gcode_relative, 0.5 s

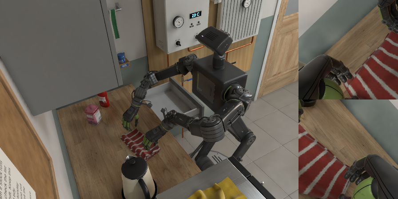R 535 -131 972, 0 0 -100, 96 29 0, 33, tips 15 24 124, 21 71 125, 4 72 125, -12 72 122, -28 74 109. L 502 57 977, 21 -2 -98, -97 11 -21, 37, tips 15 -21 125, 21 -73 126, 4 -73 125, -13 -73 122, -28 -74 109. Base. Camera 798 879 2002, -28 -73 -62, -90 43 -9

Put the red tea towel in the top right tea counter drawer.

T1 G91 G1 X4.1 Y3.5 Z-24.9 A0.3 B-0.6 C2.4 S31.1
T1 M100 (thumb) 0.4 1.8 -0.5
T1 M100 (index) 0.0 -0.6 -0.3
T1 M100 (middle) 0.0 -1.3 -0.3
T2 G91 G1 X-4.5 Y-0.8 Z-21.5 A0.8 B7.6 C0.1 S31.5
T2 M100 (thumb) 0.2 -1.9 -0.4
T2 M100 (index) -0.1 2.9 -0.3
T2 M100 (middle) 0.0 3.5 0.0
T2 M100 (ring) 0.0 1.1 0.0
T2 M100 (little) 0.0 1.1 0.0
